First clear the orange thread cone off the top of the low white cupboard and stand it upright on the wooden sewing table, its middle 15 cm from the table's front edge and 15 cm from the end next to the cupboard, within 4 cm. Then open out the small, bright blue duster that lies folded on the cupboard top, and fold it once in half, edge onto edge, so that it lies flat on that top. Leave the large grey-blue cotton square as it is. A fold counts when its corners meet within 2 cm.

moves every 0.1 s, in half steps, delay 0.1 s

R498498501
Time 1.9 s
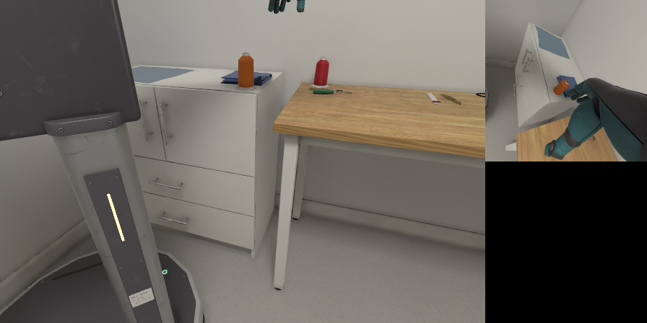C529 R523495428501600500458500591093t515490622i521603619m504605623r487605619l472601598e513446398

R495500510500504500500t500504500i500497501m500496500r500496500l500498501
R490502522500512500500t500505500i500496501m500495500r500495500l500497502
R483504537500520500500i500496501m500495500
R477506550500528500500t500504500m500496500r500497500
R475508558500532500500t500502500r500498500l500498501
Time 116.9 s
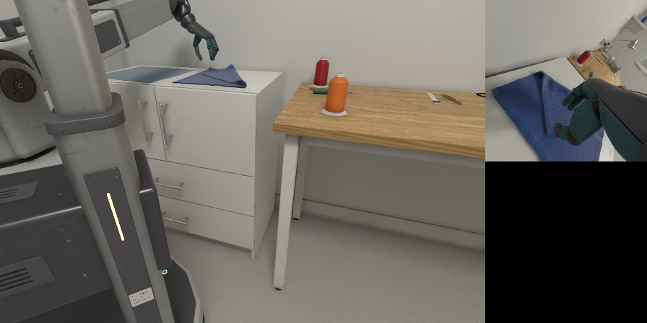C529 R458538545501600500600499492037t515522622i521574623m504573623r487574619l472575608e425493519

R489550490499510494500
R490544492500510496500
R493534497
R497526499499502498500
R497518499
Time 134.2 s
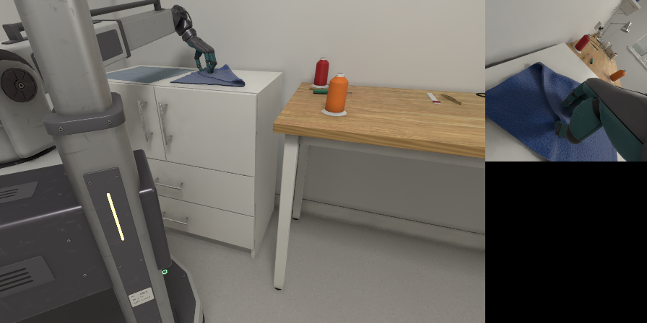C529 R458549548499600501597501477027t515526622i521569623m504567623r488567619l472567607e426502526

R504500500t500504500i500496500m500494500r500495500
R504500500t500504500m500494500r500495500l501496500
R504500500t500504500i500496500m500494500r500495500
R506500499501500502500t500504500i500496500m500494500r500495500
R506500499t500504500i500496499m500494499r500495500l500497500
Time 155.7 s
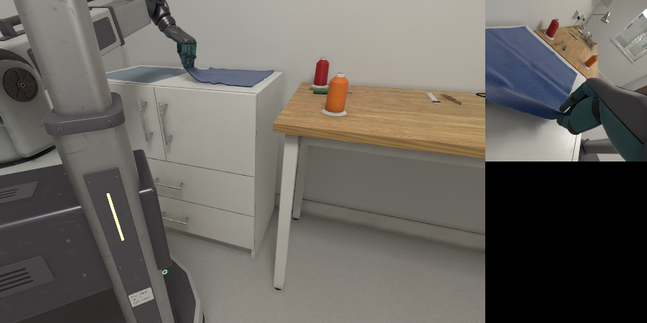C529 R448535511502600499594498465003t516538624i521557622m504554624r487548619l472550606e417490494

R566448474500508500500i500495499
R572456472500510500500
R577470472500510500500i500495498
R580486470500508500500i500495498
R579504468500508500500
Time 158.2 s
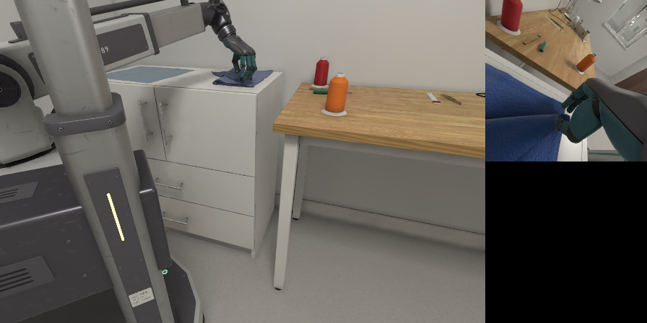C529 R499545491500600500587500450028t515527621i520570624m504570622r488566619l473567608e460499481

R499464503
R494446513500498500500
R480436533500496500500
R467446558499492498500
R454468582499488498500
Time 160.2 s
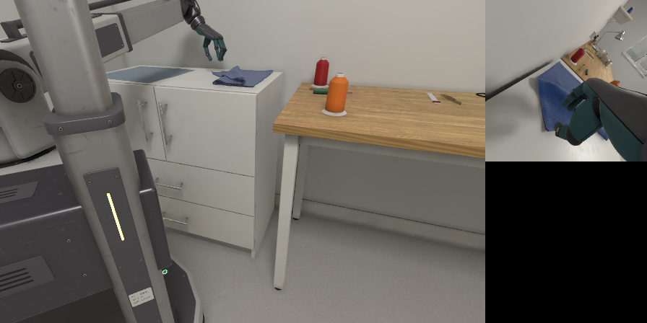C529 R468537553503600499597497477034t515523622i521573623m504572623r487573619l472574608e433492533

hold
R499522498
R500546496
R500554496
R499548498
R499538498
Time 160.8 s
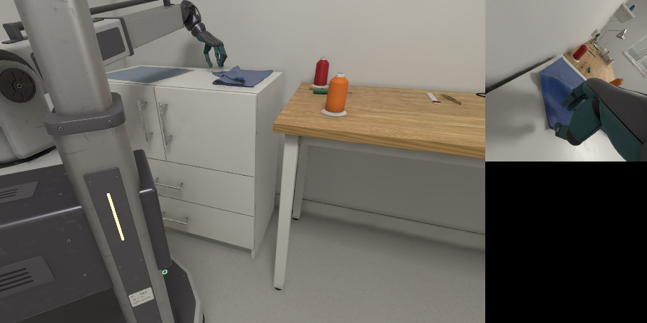C529 R468546552503600499597497477034t515523622i521573623m504572623r487573619l472574608e433501532

R499526498
R500514500
R498504501
hold
hold
R503504501t500502501i500497500m500499501r500498500
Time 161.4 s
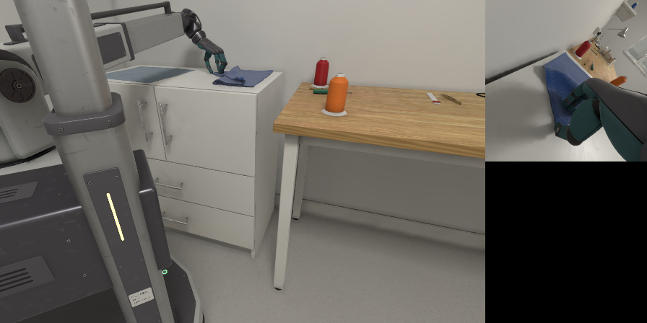C529 R468551552503600499597497477034t515523622i521572623m504572623r487573619l472574608e433504531

R506504499t500505500i500494500m500496500r500495500l500496500
R506502499i500494500m500496500r500495500
R507504500t500506500i500493500m500495500r500495500l500496500
Rt500504500i500493499m500496500r500495500l500496500
R504502500501500497500t500504500i500494499m500496500r500495500l500495500
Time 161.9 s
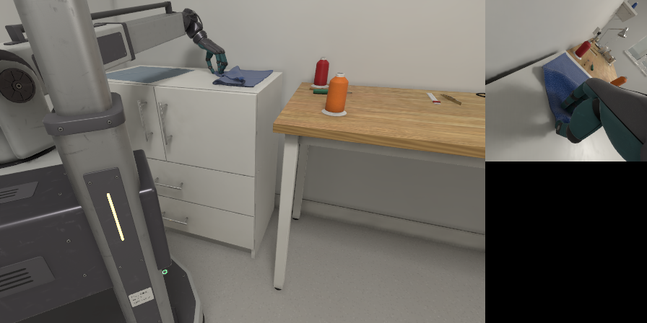C529 R469551552503600499597497477024t515527622i521566623m504566622r487568619l472570608e434504531

R504502500t500504500i500495499m500496500r500495500l500495500
R504502500500500500500t500504500m500496501r500495500l500495500
R504502500t500504500m500496501r500495500l500495500
R504502500499500498500t500505500m500496500r500495500l500495500
R504504500t500504500m500495500r500495500l500495500
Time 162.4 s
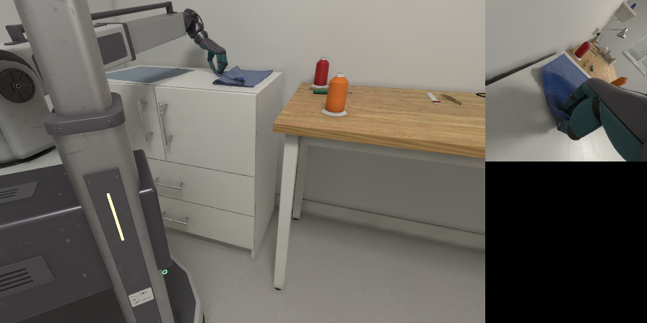C529 R471551552504600499597496477012t515533622i521559622m504560623r487560620l472563608e435504531

R504504500499500498500t500504500m500495500r500495500l500494499
R504504500498500497500t500505500i500505501r500495500l500494499
R503500501t500505500m500495500r500495500
R507484500500500500500t500506500m500495500r500494500l500499500
R513464502502500503500t500507499m500494499
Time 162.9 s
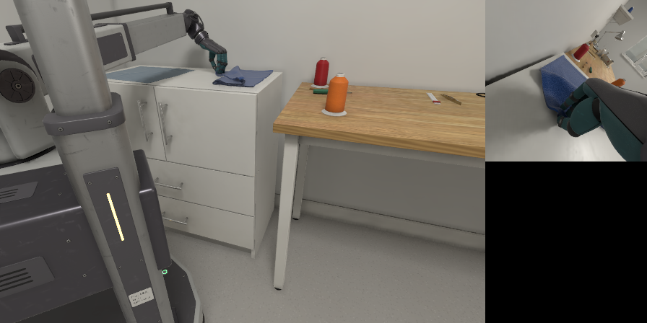C529 R472550551506600498597494478007t515537623i521563623m504554624r487551620l472554607e436504531

R513454502503500505500t500508499m500493499l500498500
R510460501500500504500t500505498i500499500m500496498r500502500
R506476501t502518492i500492498m501492496l501499500
Rt504531484i499484496m502488494r500502500l501500500
Rt506538477i499480493m502485492
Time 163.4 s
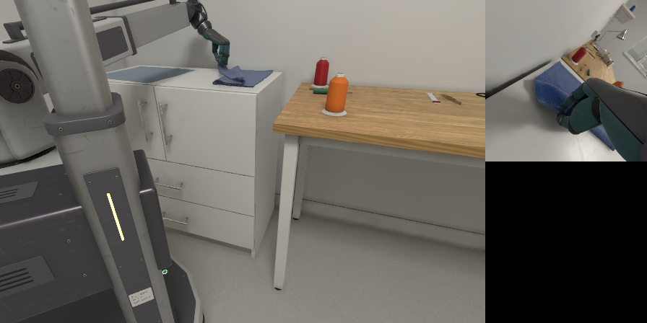C529 R475542552503600499597497477002t515540623i521561622m504553624r487550620l472553607e439496531

Ri499482494
Rt505536478
hold
Rl500499500
Rr500499500
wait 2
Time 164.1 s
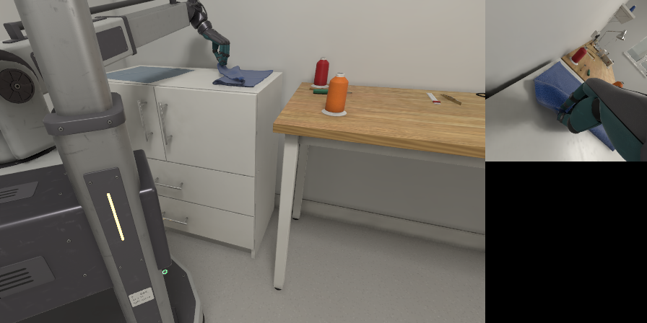C529 R475542552503600499597497477000t516542622i521560622m502553624r487549620l473552607e439496531

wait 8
R514484501502494499500m504485493
R532468502502484496500
R547458504501478494500
R554454504500474493500
R557456505500472493500
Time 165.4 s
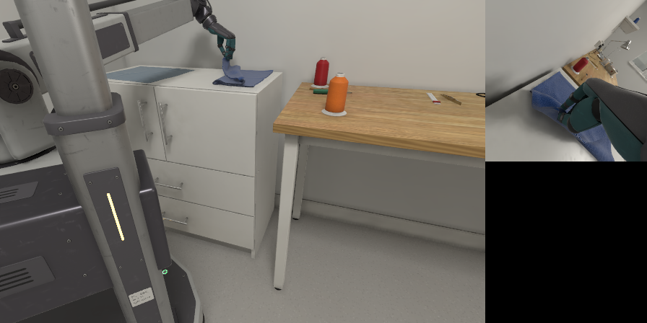C529 R483535552506600500599494489000t516542622i520560622m501552625r487549620l473552607e443492528

R558462502502472492500
R559472504502472492500t505535478l500499500
R559482504502472492500
R557496505502472492500i500481493
R558508502502472492500
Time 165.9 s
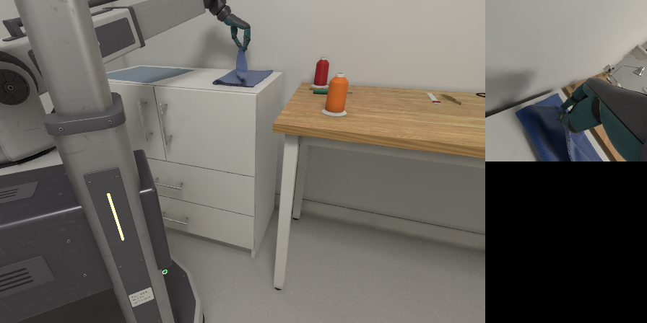C529 R501527554513599503597487518000t517543622i521560622m501552624r487549620l472551606e458486521

R559520504503472493500
R562530502503472493500m504486493
R560542503503476493500
R556554503503480493500
R549558503501486494500i496481494
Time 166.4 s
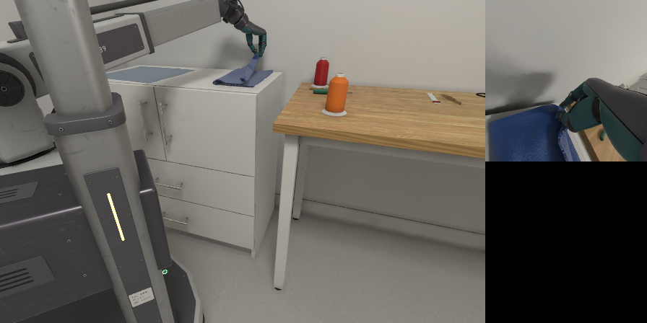C529 R517536555517598508590481540000t520544622i524561622m503551624r487549620l472551606e473496514

R539552502502490496500
R527542502502494499500
R518530503t502534479i499480493m503486493r500499500
R508516502
hold
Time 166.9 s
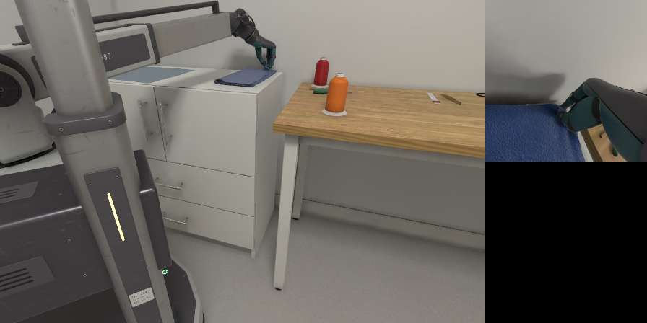C529 R525546555518598509587480544000t520545622i522561623m502550624r487549620l472551606e480505513

hold
hold
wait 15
R502498499501498497500
R505498497503496493500
R507500496503494493500
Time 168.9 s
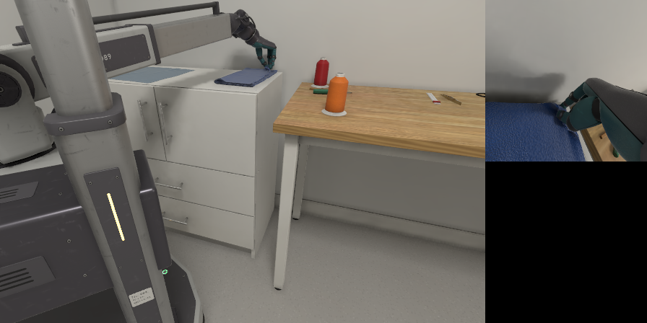C529 R525546555519598510587478545000t520545622i522562623m502549624r487548620l472551606e480506513

R507500496503496493500
R504500500502498496500
hold
R498498501
hold
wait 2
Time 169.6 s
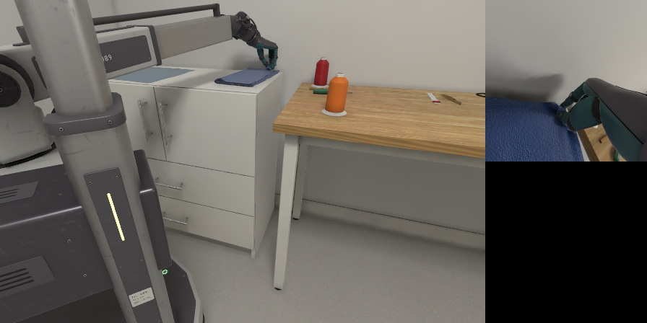C529 R527546554522597513585474546000t520546622i522562623m502549624r487548620l472551606e481507510

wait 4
Rt501532479
R498496501t499523486i498485495m503494495r500505501l499504501
Rt496500497i498497499m501508499r500513501l498513502
R498496501t495482500i499507500m501519499r499520500l500519501
R498494501t494477501i499508500m501517500r500518499
R497490499t495477501i500509501m502515499r500513499l501508500
R496478498t498490500i500504500m501507499r501505499l501505500
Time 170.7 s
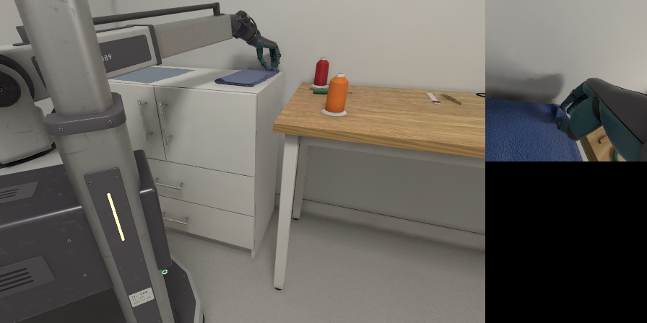C529 R527545554522597513585474546029t515526622i521570623m504569623r487570620l472570608e481506510

R494460494t500498500
R487444487498502501500m499500500
R478436476498508504500
R464440461498514508500
R451450448496520512500t500501500
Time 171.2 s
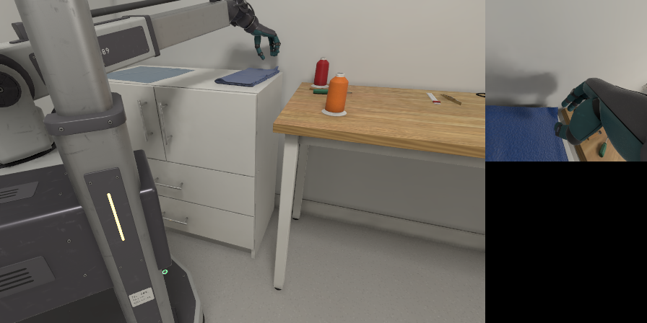C529 R522531548520597511588477542033t515523622i521571623m504571623r488572619l473573608e477493507

R443456441494524513500
R441460438494526513500
R443466441494526513500
R450470449494522513500
R463478462495516510500
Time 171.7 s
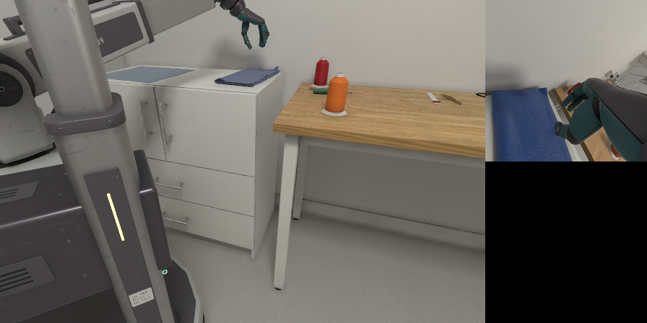C529 R509522534511599504596488524032t515524622i521571623m504571623r488572619l473573608e467483501

R474484476495512508500
R485492488
hold
hold
hold
R494518494t500496500i500504500m500504500r500504500l500504499
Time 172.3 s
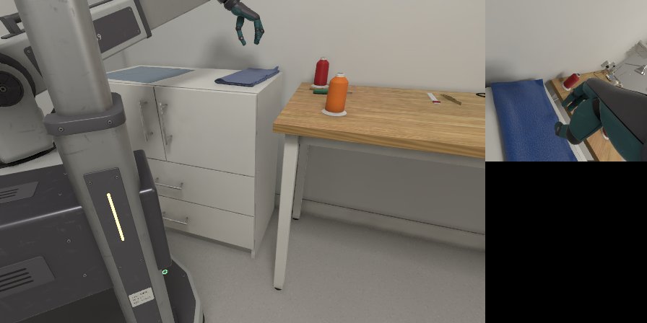C529 R505520529507600501598493517032t515524622i521571623m504571623r488572619l473573608e463478498

R490540487
R486562478499500503500
R485576472
R485580472499500503500
R486574473499500503500
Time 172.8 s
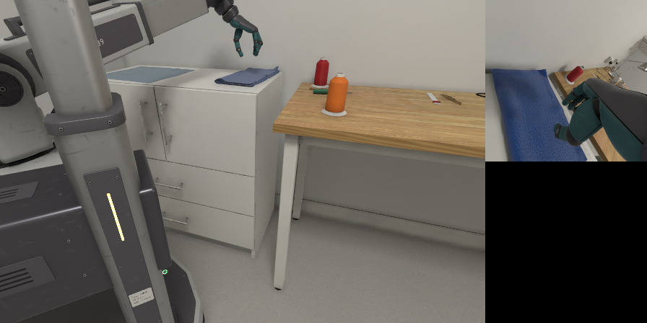C529 R502534523505600501598495517040t515520622i521575623m504575623r488575619l473577607e461493492

R490560483499500503500
R495548491
R498540497
R495532496
R485520483
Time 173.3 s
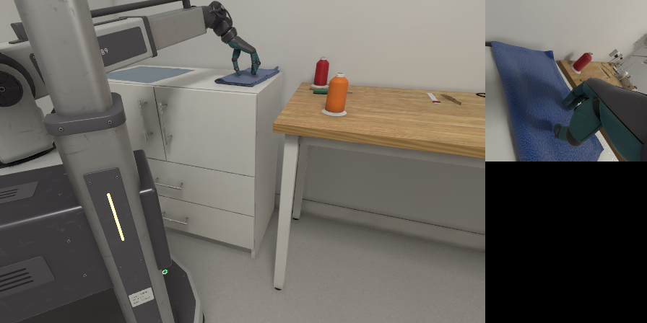C529 R500549520504600501598496517040t515520622i521575623m504575623r488575619l473577607e460504489

R474506469500498500500
R473502463
R476500468t499497501i500499500
R484484482498498501500m501500500
R493466497t499497501
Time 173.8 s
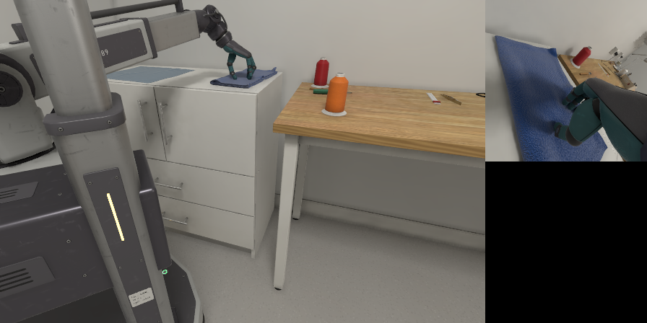C529 R495549512504600501598496518039t515521622i521575623m504575623r488576619l473577607e455503481

R510452517500498500500
R526450535500494500500
R542464554500492500500t500501499
R555480567500490500500m499500500
R559486574500488500500
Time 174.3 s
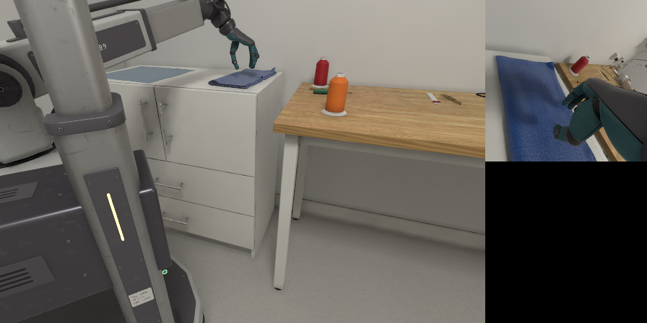C529 R500539518503600501597497522041t515519622i521575623m505575623r488576619l473577607e460495487

R557488573502488499500
R554490568502490499500
R547490561501490497500
R535492546501492497500
R523496530
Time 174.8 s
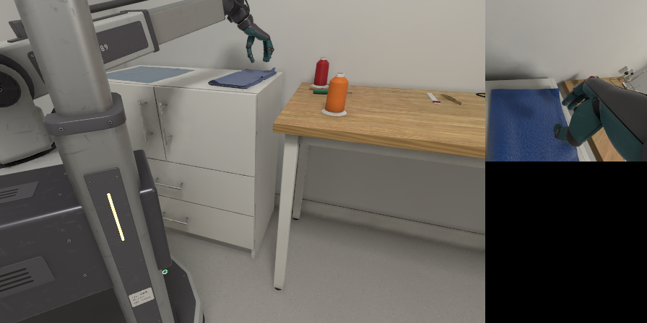C529 R516536538503600500594497533040t515520621i521575623m504575623r488576619l473577607e478491505

R509498515502498499500
hold
hold
R498500501500500500500
Rt500501500m500499500r500499500l500498500
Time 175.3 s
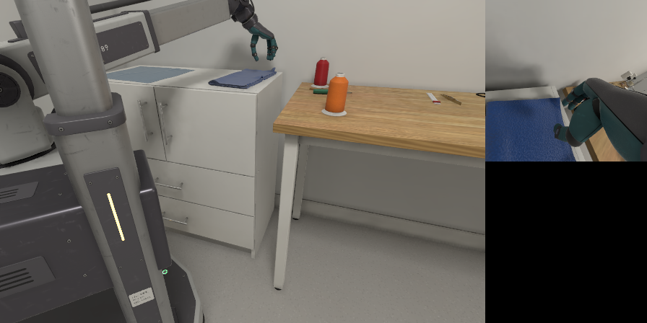C529 R519536541503600501594496534040t515520621i521575623m504575623r488576619l473577607e479491506

R503504505501494497500t500504500i500496500m500495500r500495500l500494500
R510510508503488493500t500508500i500493500m500492500r500492500l500491500
R516516511505482492500t500510500i500490500m500490500r500490500l500492500
R520520514504478491500t500503500i500499500m500499500r500496500l500498500
R518526515505480492500t501514496i500493499m501497499r500496500l500497500
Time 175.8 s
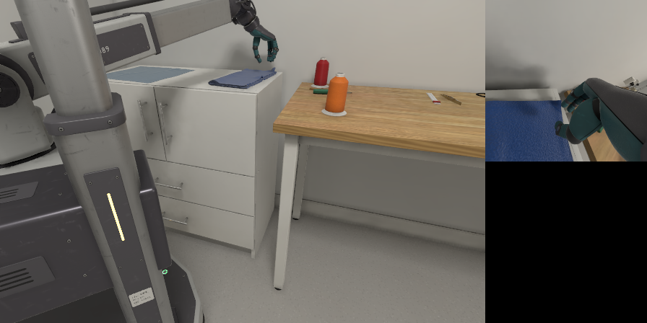C529 R522539543507600504590492543023t515528622i521567623m504566623r488566619l473568607e482496504

R516530511504486495500t500499500i500499500m500498500r500499500
R513534510t500501501i500497500m500496500r500498500
R511534510501498497500t500496502m500501501
R509532506t501513496i500494499m500498499r500499500
R508528505t500500501i500501500m500499500
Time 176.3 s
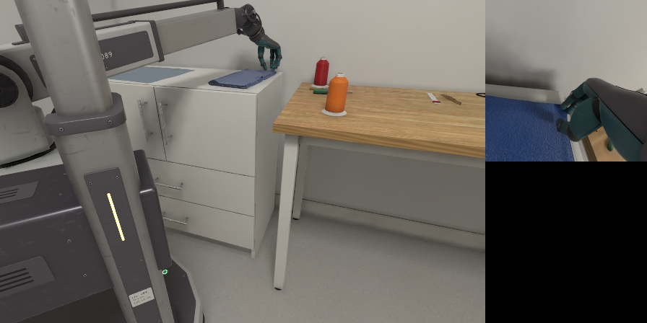C529 R526547546510599506585488551019t515531622i521564623m504565623r488564619l473566607e486505505

R502516503t500501500i500501500m500499500r500498500l500498500
R499504503t501507497i500496499m500497499r500495500l500496500
Rt502517493i499489497m500495498
hold
Rt501509496l500498500
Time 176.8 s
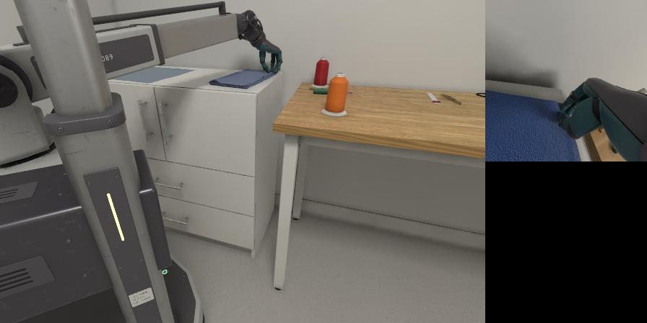C529 R527550546511599506585488551002t516543618i521559622m504561621r488560619l472562607e487506505

Rt500501500i500496500r500499500
Rt500497502i500498500m500500501
R498496501t500495502i501500500m500501501r500498500l500498500
R498476501t499495503m500500502r500497500l500497500
R494452499m500499501r500497500l500497500
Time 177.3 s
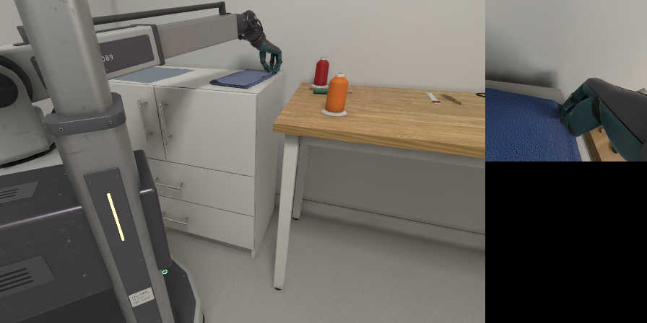C529 R527550546511599506585488551000t516544618i521557622m504559621r488558619l472560607e487505505

R482430485499506503500t499496502m500499501
R468420470499512503500t499490503i500505501m500504501r500507500l501506500
R454424456498518504500l500508500
R464454468498514504500i500505501m500504500r500507500
R484484489498506501500t500497500
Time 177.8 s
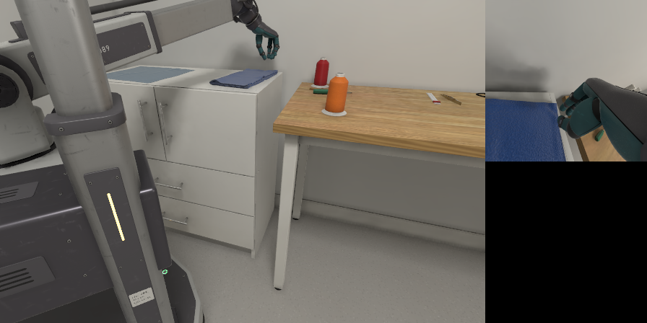C529 R520532539509600505590490543013t515534622i521562623m504562623r488562619l473564608e479489501

hold
R498500501
R495496496500502500500t500499500i500501500m500501500r500501500l500502500
R486484485500504500500t500495500i500505500m500505500r500505500l500505500
R475470471498508501500t500492500i500508500m500508500r500508500l501507500
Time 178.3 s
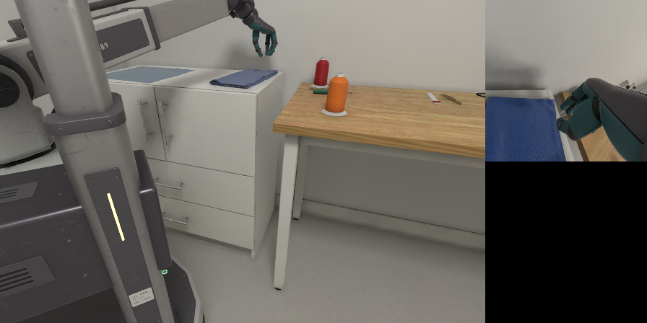C529 R519530538509600504591490541017t515532622i521564623m504564623r488564619l472566608e478488500

R463458455498514501500t500489500i500511500m500510500r500510500l500510500
R454452444498518504500
R447454436498518504500i500504499m500504500r500504500
R444460431498518504500
R439470427498518504500r500501500
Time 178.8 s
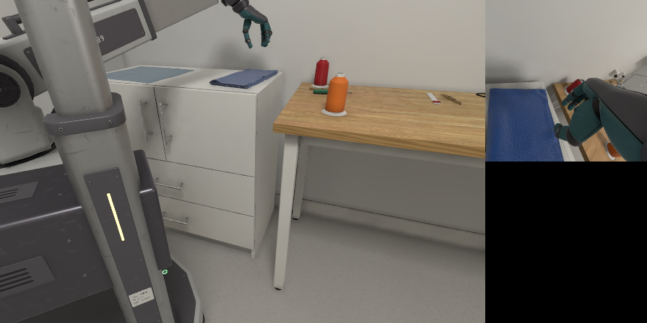C529 R508520524507600503596493528039t514520622i521575623m504575623r488575619l472577607e466478489

R438476426497518502500
R438480426497518502500
R437482428498518504500
R439486432498516504500
R447488441499514503500
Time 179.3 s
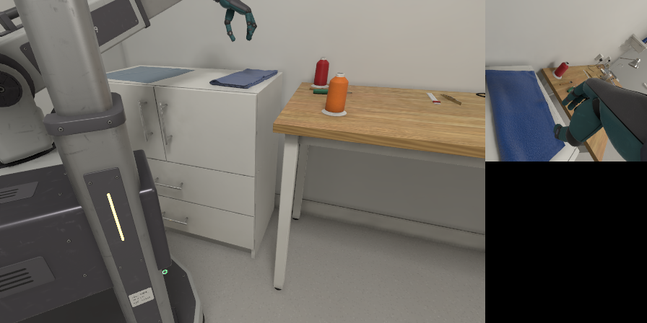C529 R493514503505600501599495512040t515520622i521575623m504575623r488576619l472577607e450474474

R461492456498510501500
R474494474497506502500
R488496488
R496498498498502501500
hold
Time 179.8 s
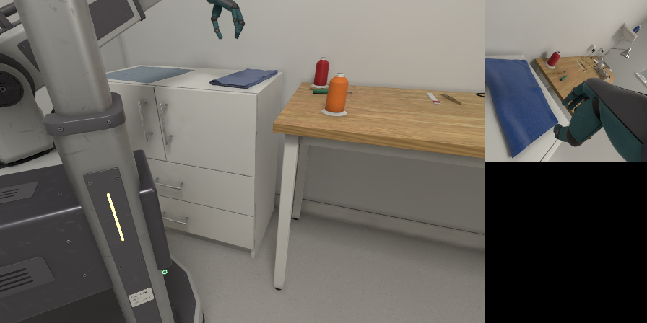C529 R486512494504600500600496505040t515520622i521575623m504575623r488576619l472577607e445473469

hold
hold
hold
hold
hold
